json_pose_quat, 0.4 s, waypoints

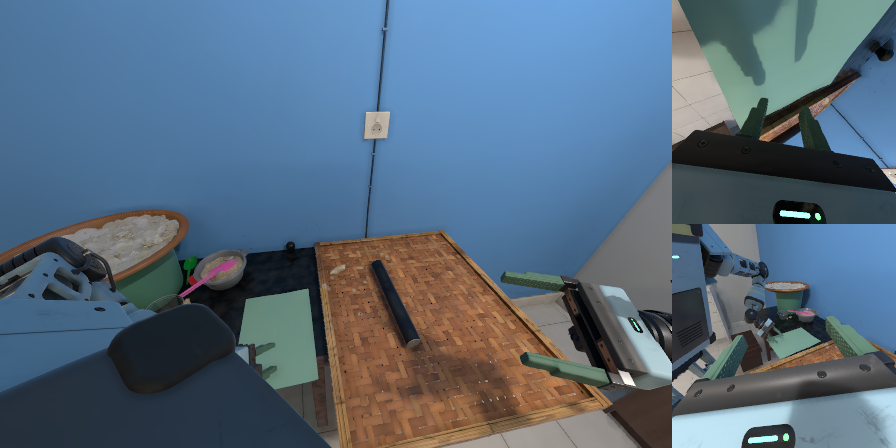R 464 -48 372, -32 95 -7, 93 32 20, 110. L 287 358 52, 77 6 -63, 51 54 68, 44. Camera 152 52 655, 67 49 -55, 59 -81 0
{"right": {"position": [0.464, -0.048, 0.372], "rotation": [0.511, -0.366, -0.633, -0.452], "gripper": 0.110}, "left": {"position": [0.287, 0.358, 0.052], "rotation": [0.363, 0.422, 0.798, 0.231], "gripper": 0.044}}

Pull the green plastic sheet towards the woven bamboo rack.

{"right": {"position": [0.465, -0.047, 0.372], "rotation": [0.511, -0.367, -0.633, -0.452]}, "left": {"position": [0.234, 0.309, 0.041], "rotation": [0.388, 0.435, 0.747, 0.320]}}
